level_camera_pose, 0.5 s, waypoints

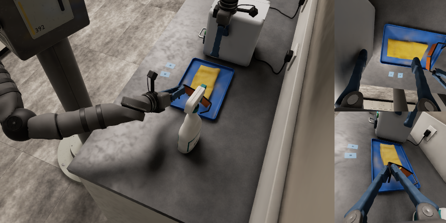R 53 772 663, 63 40 66, 76 -47 -44, 4. L 215 694 843, 0 100 0, -39 0 -92, 124. Camera 859, 1 81 59, 100 -1 0
R513693416563540566576453456004 L554674461500600500461500408124

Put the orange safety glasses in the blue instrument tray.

R513700417561540568577453458000
